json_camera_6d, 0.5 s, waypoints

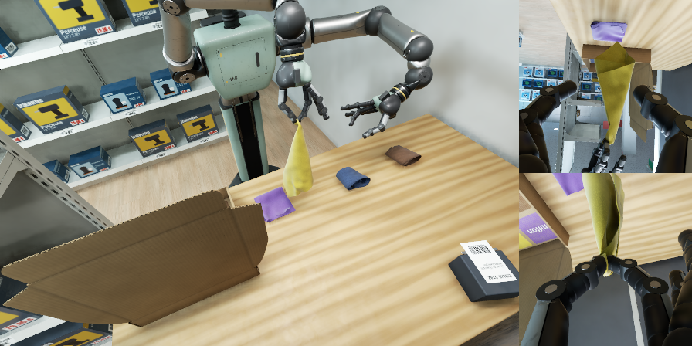R 107 -161 665, 15 87 47, 99 -15 -2, 0, tips 0 -7 145, 23 78 145, 0 6 148, -23 78 145. L 359 -161 828, -69 65 30, 35 67 -65, 59, tips 0 39 145, 23 -103 129, 0 -38 147, -23 -103 129. Base. Camera 805, -12 -66 -74
{"right": {"position": [0.107, -0.161, 0.665], "rotation": [-0.054, -0.472, 0.880, 0.988, -0.154, -0.023], "gripper": 0.000, "thumb": [0.000, -0.007, 0.145], "index": [0.023, 0.078, 0.145], "middle": [0.000, 0.006, 0.148], "ring": [-0.023, 0.078, 0.145]}, "left": {"position": [0.359, -0.161, 0.828], "rotation": [0.632, 0.345, 0.694, 0.349, 0.673, -0.652], "gripper": 0.059, "thumb": [0.000, 0.039, 0.145], "index": [0.023, -0.103, 0.129], "middle": [0.000, -0.038, 0.147], "ring": [-0.023, -0.103, 0.129]}, "base": [0.000, 0.000, 0.000]}

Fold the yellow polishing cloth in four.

{"right": {"position": [0.107, -0.162, 0.665], "rotation": [-0.053, -0.472, 0.880, 0.988, -0.154, -0.023], "gripper": 0.000, "thumb": [0.000, 0.006, 0.140], "index": [0.023, 0.078, 0.145], "middle": [0.000, -0.013, 0.138], "ring": [-0.023, 0.078, 0.145]}, "left": {"position": [0.334, -0.162, 0.840], "rotation": [0.549, 0.349, 0.759, 0.499, 0.592, -0.633], "gripper": 0.054, "thumb": [0.000, 0.036, 0.145], "index": [0.023, -0.102, 0.129], "middle": [0.000, -0.033, 0.147], "ring": [-0.023, -0.102, 0.129]}, "base": [0.000, 0.000, 0.000]}
